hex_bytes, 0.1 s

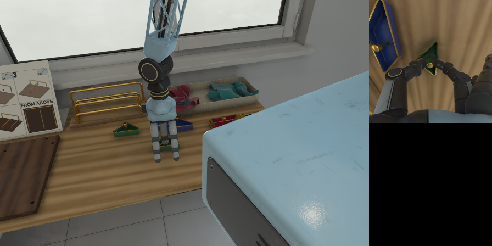R -97 557 665, 0 100 0, 13 0 -99, 18, tips 0 -21 176, 30 125 157, 0 20 178, -30 121 161. Camera 611, -3 60 80, 100 4 0

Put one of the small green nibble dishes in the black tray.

800800800800800800E6A8007E28018008008008007F3800800800800
